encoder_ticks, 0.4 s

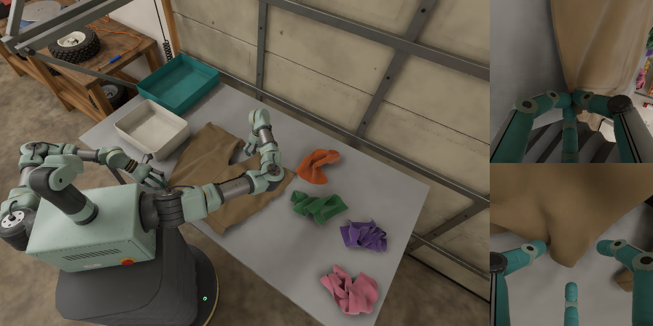R joints 46 72 -41 81 -142 115 109, 434 -574 867, 0 0 -100, 81 59 -1, 71, tips 0 -43 146, 38 22 147, -38 22 146. L joints 79 20 -107 110 -89 37 -16, 326 -115 855, -30 -68 -67, 25 -73 63, 1, tips 0 10 145, 5 -6 143, -5 -6 143. Torso joints 349. Base. Camera -349 -391 1959, 55 -8 -83, -16 -99 0
2568,2864,1576,2968,435,3353,3291,71,0,-43,146,38,22,147,-38,22,146,2944,2276,833,3304,1037,2464,1868,1,0,10,145,5,-6,143,-5,-6,143,349,0,0,2048

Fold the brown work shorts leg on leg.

2539,2855,1587,2960,447,3320,3307,71,0,-44,146,37,22,147,-38,21,146,2944,2276,833,3304,1037,2464,1868,0,0,0,140,-2,1,137,2,1,137,349,0,0,2048
